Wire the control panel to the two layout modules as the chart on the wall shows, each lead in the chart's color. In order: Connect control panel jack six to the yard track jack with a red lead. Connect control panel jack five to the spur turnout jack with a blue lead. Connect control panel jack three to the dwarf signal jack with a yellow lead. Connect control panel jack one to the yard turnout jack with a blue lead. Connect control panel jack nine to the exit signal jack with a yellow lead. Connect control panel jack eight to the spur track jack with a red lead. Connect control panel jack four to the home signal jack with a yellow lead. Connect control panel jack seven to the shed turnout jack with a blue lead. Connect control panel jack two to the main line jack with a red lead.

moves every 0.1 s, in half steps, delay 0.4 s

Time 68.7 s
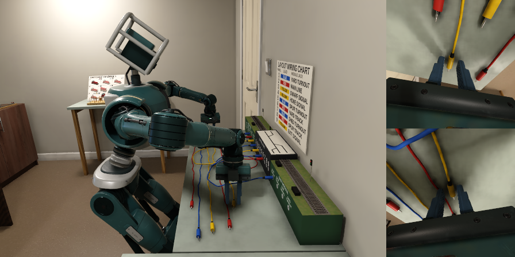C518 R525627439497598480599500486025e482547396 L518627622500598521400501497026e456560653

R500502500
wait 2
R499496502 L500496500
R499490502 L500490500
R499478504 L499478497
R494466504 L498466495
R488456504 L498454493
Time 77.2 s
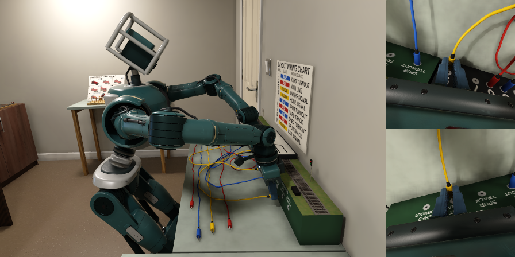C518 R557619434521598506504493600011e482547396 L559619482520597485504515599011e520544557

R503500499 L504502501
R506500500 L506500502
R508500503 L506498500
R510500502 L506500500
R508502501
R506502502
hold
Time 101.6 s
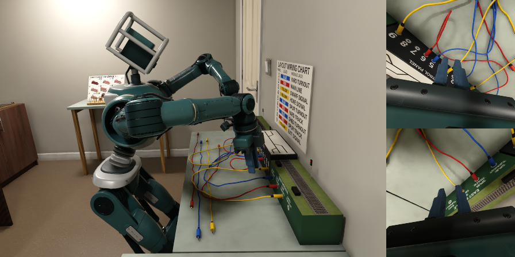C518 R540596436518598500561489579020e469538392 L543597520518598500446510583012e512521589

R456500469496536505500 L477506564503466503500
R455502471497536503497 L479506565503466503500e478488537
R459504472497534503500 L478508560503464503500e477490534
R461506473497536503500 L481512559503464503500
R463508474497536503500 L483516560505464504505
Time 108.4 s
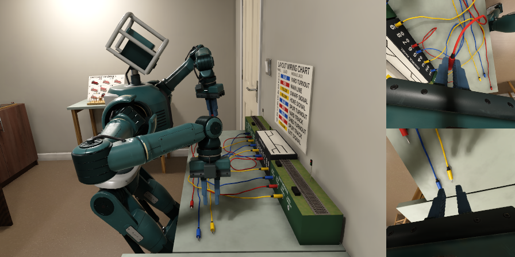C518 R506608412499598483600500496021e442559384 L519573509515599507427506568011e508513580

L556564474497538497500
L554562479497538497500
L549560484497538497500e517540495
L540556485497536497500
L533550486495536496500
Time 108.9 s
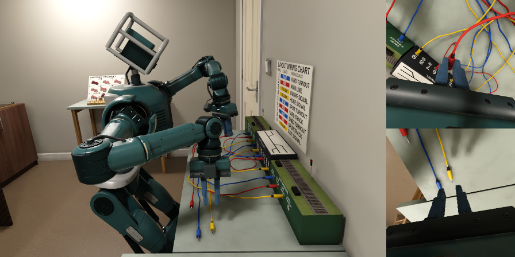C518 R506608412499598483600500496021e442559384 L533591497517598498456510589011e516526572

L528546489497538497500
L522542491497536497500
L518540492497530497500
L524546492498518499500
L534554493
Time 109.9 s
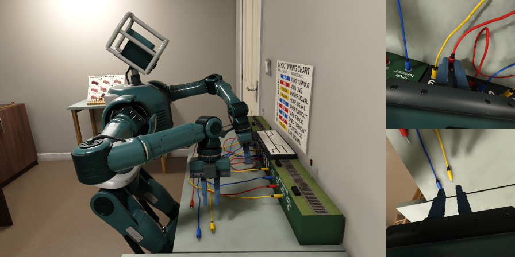C518 R506608412499598483600500496021e442559384 L551618491516598485504514599011e523547569

L513498498
hold
hold
L500500500
hold
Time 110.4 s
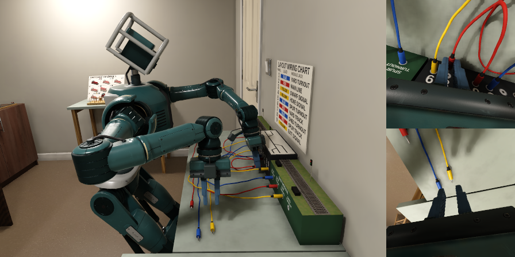C518 R506608412499598483600500496021e442559384 L559619490516598485504514599011e523550567

hold
L502498501
L506498502
hold
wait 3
L503500499
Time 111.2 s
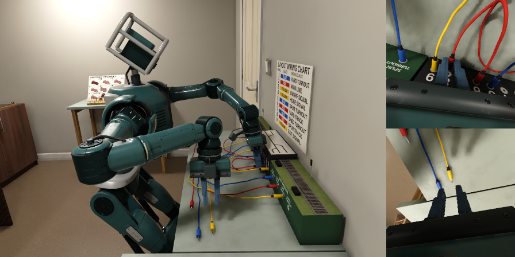C518 R506608412499598483600500496021e442559384 L559619490516598485504515599011e523550567

L504502499
L504502499
hold
L504502499
hold
hold
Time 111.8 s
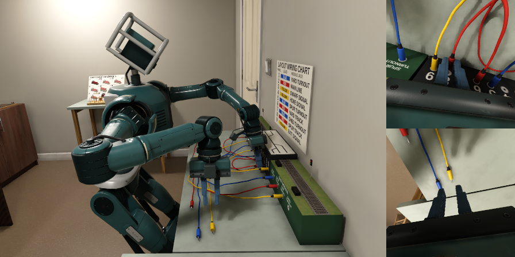C518 R506608412499598483600500496021e442559384 L560619490516598485504514599011e523550566

L500502500
L494500500
hold
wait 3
L502498501
hold
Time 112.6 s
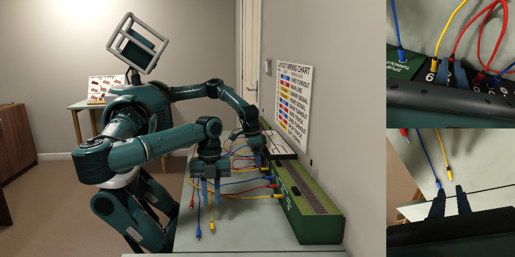C518 R506608412499598483600500496021e442559384 L559619490516598485504514599011e523550567

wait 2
L502500501
L506500502
L506500502
L506500500
L506500502
hold
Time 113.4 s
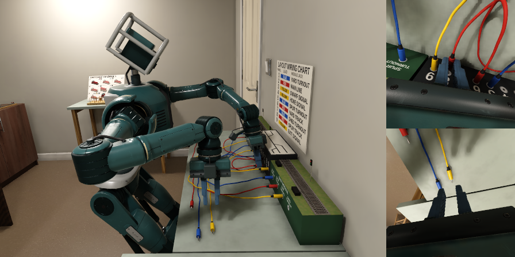C518 R506608412499598483600500496021e442559384 L560619490516598485504514599011e523550567

hold
L508500503
L512502502
L514502503
L512502502
hold
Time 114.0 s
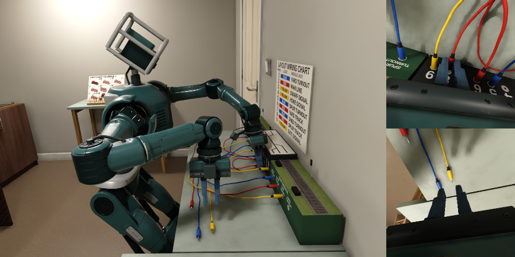C518 R506608412499598483600500496021e442559384 L560619490516598485504515599011e523550567

hold
L512502502
L515502501
L518502502
L518504502
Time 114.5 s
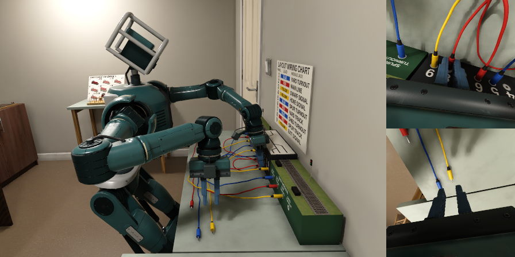C518 R506608412499598483600500496021e442559384 L562619490516598485504515599011e523551566

L516504502
hold
hold
L508504503
L501504503
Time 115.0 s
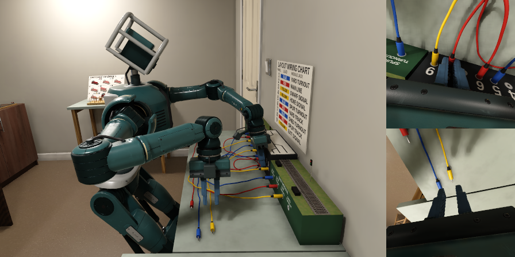C518 R506608412499598483600500496021e442559384 L563619490515598485504515599011e523552565

L499502504
L497502503
hold
hold
L497500503502500501514
L497500503502500501509
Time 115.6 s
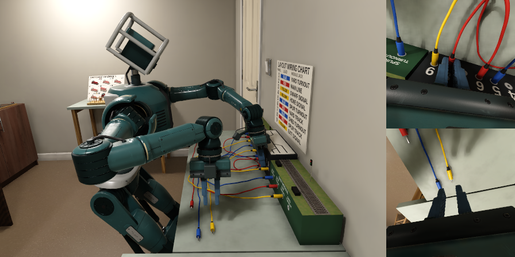C518 R506608412499599483600500496021e442559384 L563619490517597484504515599011e523551566

L497500501
hold
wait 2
L497492501
L497482503
L492468510
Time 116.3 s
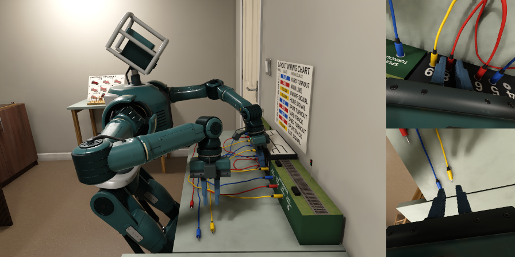C518 R506608412499598483600500496021e442559384 L562619491517598485504514599020e523551566

L482456519
L473446535
L465444549500498500500
L462448563500494500500e487452570
L461456571501488503500e484454573
L459466577503478503500
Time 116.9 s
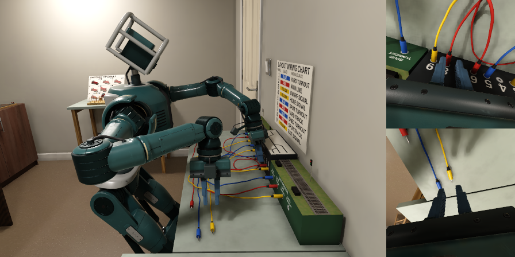C518 R506608412499599483600500496021e442559384 L560611494517597485504514599020e522545572

L459474579503468503500
L459484585503462503500
L458488591503462503504
L458494598503464503500
L459498600502466505500e459488579
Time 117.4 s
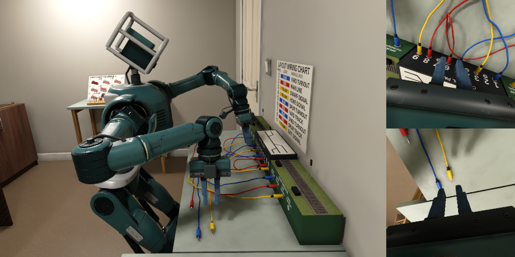C518 R506608412499599483600500496021e442558384 L549599512518598488492514599020e518534592

L460498598502466505500
L461496595503466503500
L461496596505464504500
L460500598505464504500
L458506598503464503500e440512572
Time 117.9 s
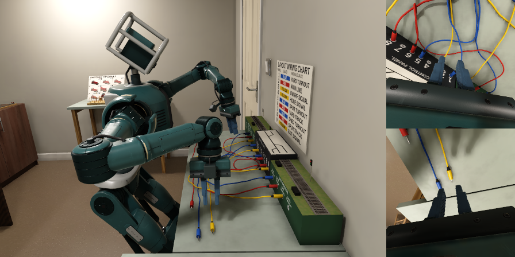C518 R506608412499599483600500496021e442559384 L538597537518598496460512591024e508530613

L458512593503464503500e437516567
L459514589503462503500
R500500500 L464514583505462504505
L468514571505462504500
L472518560503464503497
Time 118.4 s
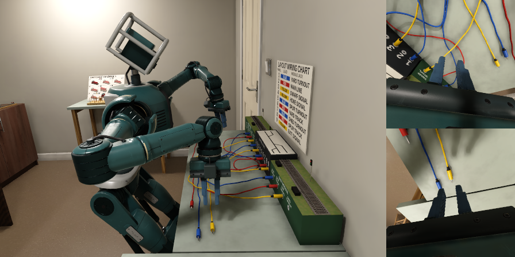C518 R506608412499599483600500496021e442559384 L527597562516599504433508573024e492533632

L476522553503464503500
R500500500500500500505 L482522551503462503500
R500506500 L484524545505462504500
R497514501 L484526537503464503500
R497526501 L485528531503464503500
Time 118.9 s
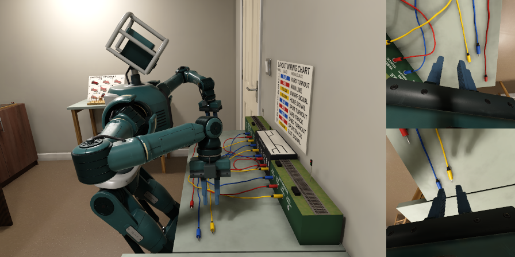C518 R506608412499599483600500496021e442559384 L518601582511599511412505546026e479541644

R499536502 L486530527504464501500e487510508
R500544500 L488540528504474501500e484518509
R503544499 L490552526502488501500e481532512
R502544501 L490560522500496500500
R502538501 L493558514500498500500
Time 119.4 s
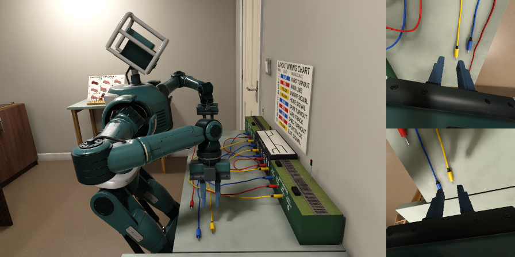C518 R506612412499599483600500496026e442559384 L514608592503599516401501513026e473547647

R500534500 L495550507e499522502
R501528498 L499540504
R501518498 L500526500
R500510500 L503514499
L501506498
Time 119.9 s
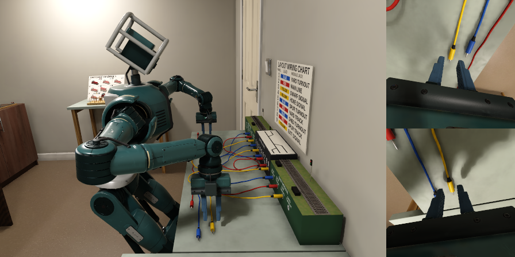C518 R506624412499598483600500496026e443559384 L511622598501598517400500504026e470554649

hold
hold
hold
R500504494500500500492 L501506498500500500492
R502510490500500500473 L499510497500500500474
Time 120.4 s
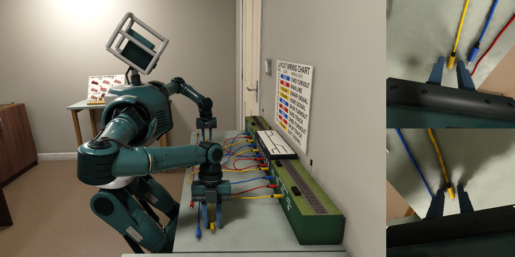C518 R506627412499599483600500496026e444559384 L511627598501598517400500504026e471555649

R501508492
L498502499
hold
hold
hold
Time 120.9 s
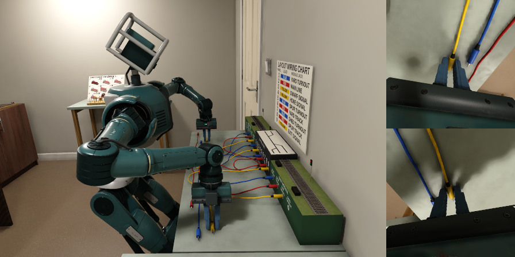C518 R506628411499599483600500496011e443560384 L511628597501598517400501504011e471555649

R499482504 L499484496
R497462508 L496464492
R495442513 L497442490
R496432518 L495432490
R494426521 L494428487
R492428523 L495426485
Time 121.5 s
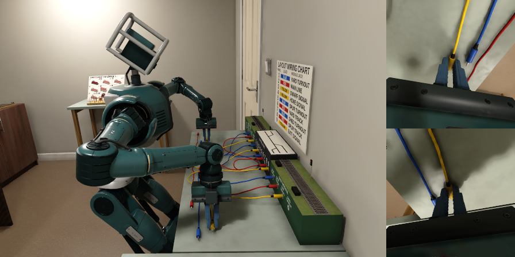C518 R506625412499599483600500496010e442560384 L511625596501598517400501504011e471554649

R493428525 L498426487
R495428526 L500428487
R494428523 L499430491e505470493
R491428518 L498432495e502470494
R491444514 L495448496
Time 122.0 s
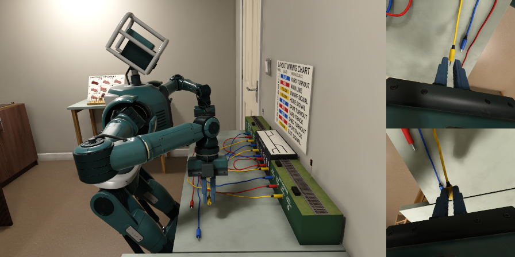C518 R505605417500599483600500496010e444558384 L510605593502598517400501504005e471550649

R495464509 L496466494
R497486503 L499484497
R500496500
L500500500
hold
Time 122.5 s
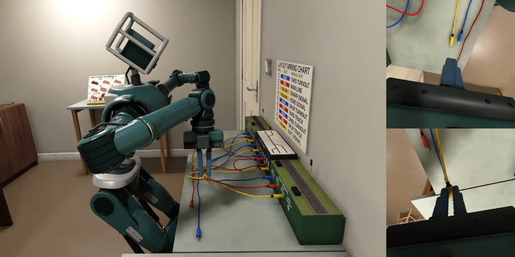C518 R503589422499598483600500496010e447552384 L509590591501598517400501504000e472544647

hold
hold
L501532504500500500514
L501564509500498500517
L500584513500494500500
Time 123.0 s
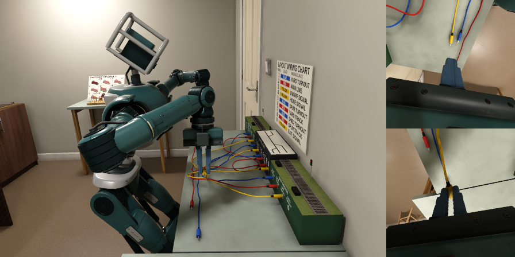C518 R503589422499599483600500496010e447552384 L509589591501598517400501504000e472544647

L500592511500494500512
L503598510500494500500
L505596510500494500500
L504580508e504514501
L501560504e504506499
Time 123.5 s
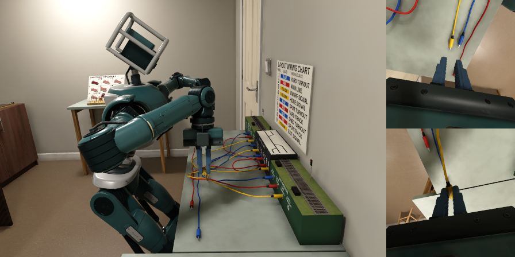C518 R503589422499599483600500496010e447552384 L509606593500598518400500501022e471550649

L500532500499500497500
L500510500
hold
hold
L501506496
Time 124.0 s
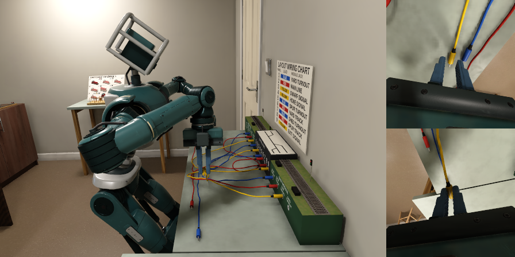C518 R503589422499599483600500496010e447553384 L510625595500598517400500498022e472554648

L502514494500498500496
L499514497
L498512499500498500482
L498506499500500500500
L498502499
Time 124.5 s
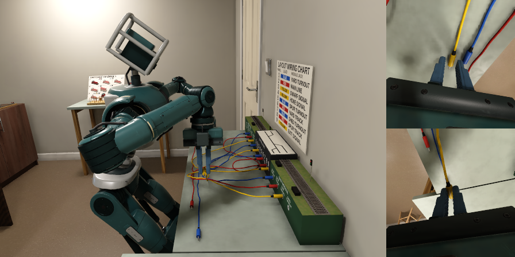C518 R503589422499599483600500496010e447553384 L510626594500599517400501498018e473554648

hold
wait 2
L497502501499500502515
L497502501499500502505
L500502500500500500500
L500500500
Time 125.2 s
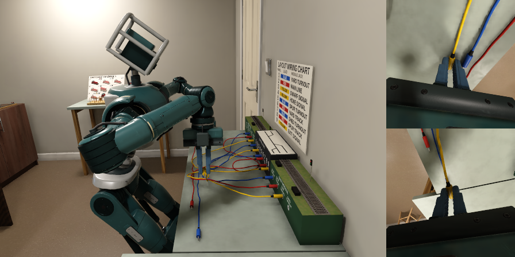C518 R503589422499599483600500496010e447553384 L510627594501598517400501497011e474554648

hold
hold
hold
hold
L500500500500500500484
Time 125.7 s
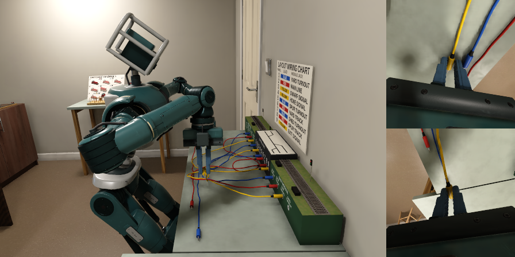C518 R503589422499599483600500496010e447553384 L509628594500599517400501497016e473554648

hold
hold
hold
hold
hold
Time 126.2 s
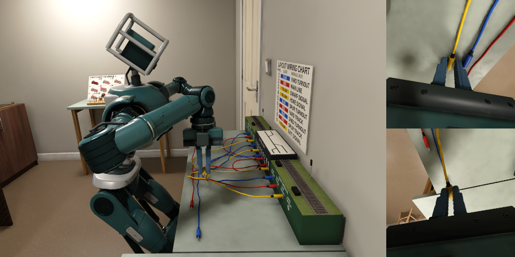C518 R503589422499599483600500496010e447553384 L509628594500599517400501497012e473554648

L501494498
L501488498
L499478496
L499472496
L499468491
L499468491
L500478494
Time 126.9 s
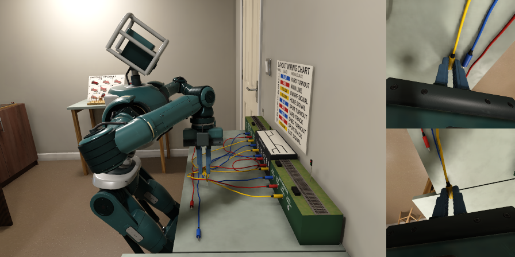C518 R503589422499599483600500496010e447553384 L509626594500599517400501497010e473554648

hold
hold
hold
hold
L499474496500502500500
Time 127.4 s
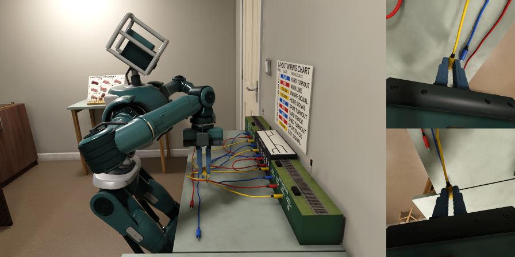C518 R503589422499599483600500496010e447553384 L509619592500599517400501497010e474552648

L498446493500504500500
L495426490500504500500
L495418490500504500500
L499414491502506501500e505464493
L501418492501506503500
L500432494499504502500
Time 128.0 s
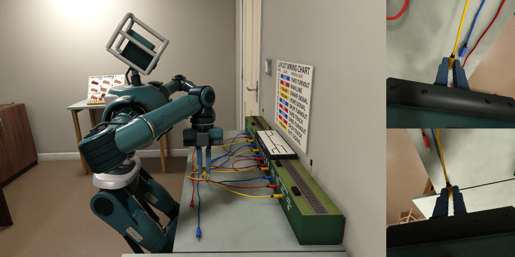C518 R503589422499599483600500496010e447553384 L509611591501599517400501499010e473550648

L499450496500504500500
L501474498
hold
hold
L500500500
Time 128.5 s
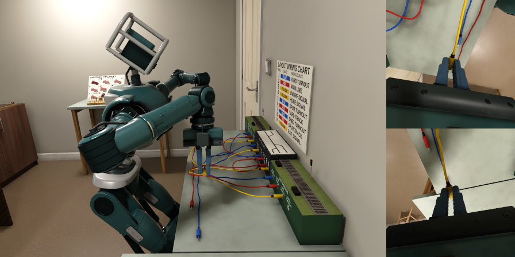C518 R503589422499599483600500496010e447552384 L508591589501599517400501504010e474543646

hold
R500498500 L500498500
R500490500e502492501 L500490500e498488499
R500476500e502480501 L500478500e498474499
R500466500e502468501 L500466500e500466500
R500456500e502460501 L500456500e500460500
R500452500e502458501 L500452500e500458500
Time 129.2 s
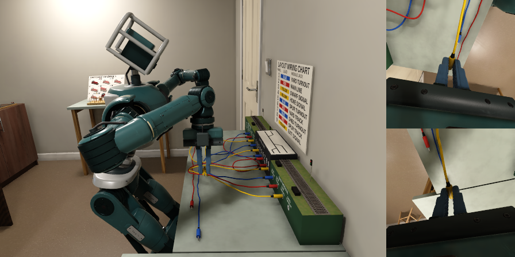C518 R503589422499599483600500496010e447552384 L508588589501598517400501504010e474541646

R500454500e502458501 L500454500e500458500
R500458500e502460501 L500458500e500460500
R500464500e500462500 L500462500e500462500
R500466500e500464500 L500464500e500464500
R500464500e500464500 L500466500e500464500
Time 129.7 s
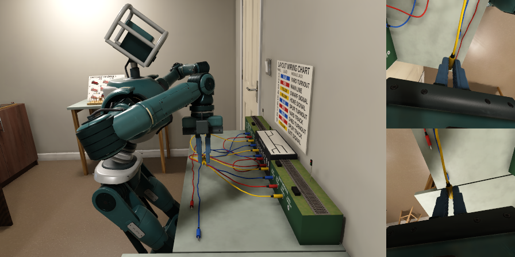C518 R503578422499599483600500496010e448542384 L509577589501598517400501504010e474531646

R500464500e500464500 L500466500e500464500
R500464500e500464500 L500464500e500464500
R500466500e500464500 L500464500e500464500
R500462500e500462500 L500462500e500462500
R500462500e500462500 L500462500e500462500
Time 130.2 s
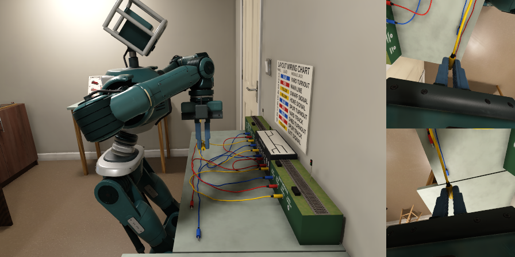C518 R503568422499599483600500496010e448532384 L509567589501598517400501504010e474521646

R500462500e500462500 L500462500e500462500
R500462500e500462500 L500462500e500462500
R500462500e500462500 L500462500e500462500
R500464500e500464500 L500464500e500464500
R500466500e500464500 L500466500e500466500
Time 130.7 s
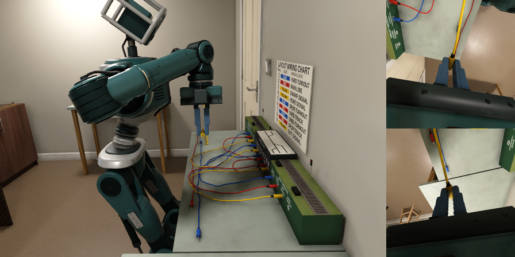C518 R503558422499599483600500496010e448522384 L509557589501598517400501504010e474511646

R500472500e500466500 L500472500e499466502
R500482500e498474499 L500484500e499474502
L500494500
hold
hold
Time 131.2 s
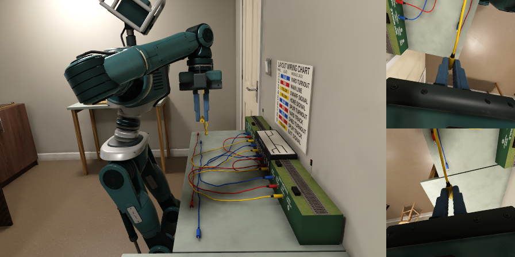C518 R503548422499599483600500496010e448512384 L509547589501598517400501504010e474501646

L500498500
hold
hold
hold
hold
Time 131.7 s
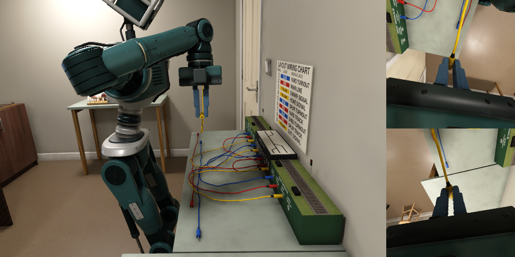C518 R503547422499599483600500496010e447510384 L509546589501598517400501504010e474499646

hold
hold
R499500508 L501500498
R499502519 L499502496
R500504534 L499502491
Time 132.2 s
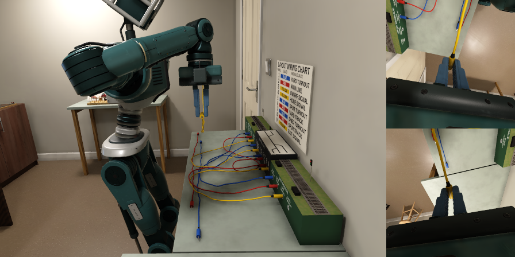C518 R503547422499599483600500496010e448510384 L509546589501598517400501504010e474499646

R503504550 L500504487
R507506569 L502506484
R509508582 L501510479
R509514593 L502514477
R511520598 L504518478
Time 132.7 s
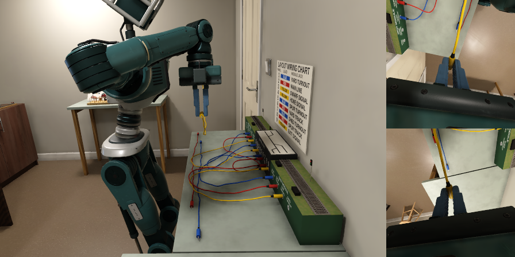C518 R503547427499598483600500496010e452507385 L508546587501598517400501504010e476498645

R510526601503494499500e593452553 L503522480498506499500
R509532603503486499500e593458561 L504528484498514499500
R511536600503478499500e588472568 L505534487500522500500
R513538592503472497500e581486570 L509540488500526500500
R519538590505468498500e577494570 L513544494500530500500
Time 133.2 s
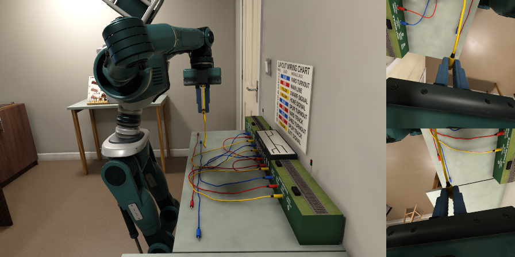C518 R505551451499598482600500496010e474494395 L509550582501598518400501505010e481496642

R523540589505468498500 L516548502500534500500
R531544584503466497500 L522550510498536499500
R537548579503462497500 L526550516498536499500
R542552573503462497500 L532550518500536500500
R543556569504462495500 L537552520500536500500
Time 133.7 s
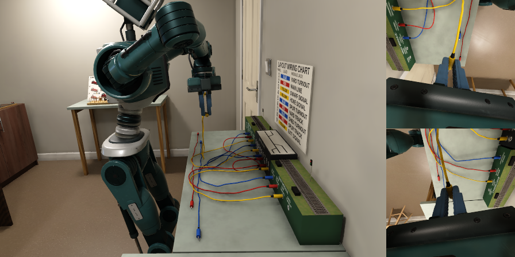C518 R508561476504599484598499519010e497490415 L511561579505598517404500528010e485500641

R545556563504462495500e535530555 L542552526500538500500
R547554559503462497500e530530551 L543552533500538500500e486518510
R548550556503462497500 L550552537501538498500e488514509
R551548553504462495500 L554550539499536497500e492514505
R552548549504462495500 L553550541500536500500
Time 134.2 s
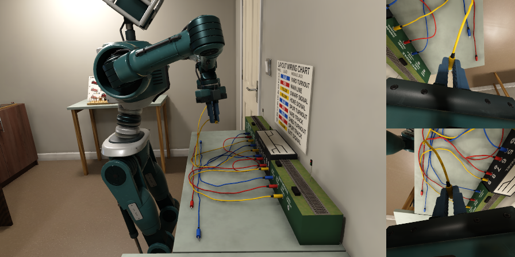C518 R518575496511599489586496551010e510497432 L520575584510599514419500558010e483507643

R552550544503460497500 L551550542500538500500
R548550537503462497500 L547548540500538500500
R543550533504462495500 L546544538501538498500
R538548529504462495500 L542540532501538498500
R536548524503462497500 L537540528500538500500
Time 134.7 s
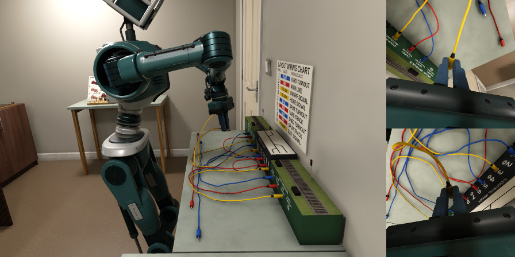C518 R531588511516599497563492577010e516507444 L533589594514599509443500582010e481511645

R531544520503462497500 L528538523500538500500e504520499
R526540516503464497500 L522536521500538500500
R521536514503464497500 L520534516499536497500
R517536511501466496500 L521536512499534497500
R523544508501476496500 L527548508500524500500
